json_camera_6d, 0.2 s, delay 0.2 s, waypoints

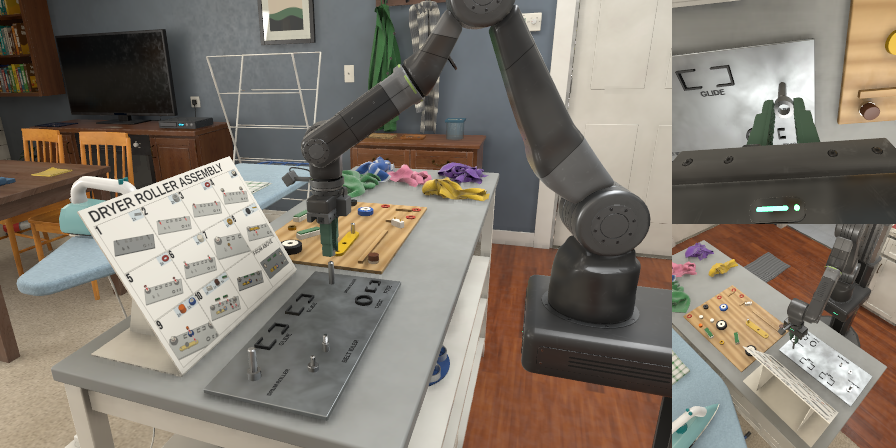R -12 50 1054, 4 94 33, 36 -32 87, 20. Base. Camera 484, -4 -94 -33
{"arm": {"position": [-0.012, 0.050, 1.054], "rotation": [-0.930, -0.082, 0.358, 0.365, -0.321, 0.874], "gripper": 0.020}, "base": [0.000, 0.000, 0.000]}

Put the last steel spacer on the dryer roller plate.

{"arm": {"position": [-0.013, 0.058, 1.055], "rotation": [-0.930, -0.087, 0.357, 0.366, -0.319, 0.874], "gripper": 0.000}, "base": [0.000, 0.000, 0.000]}
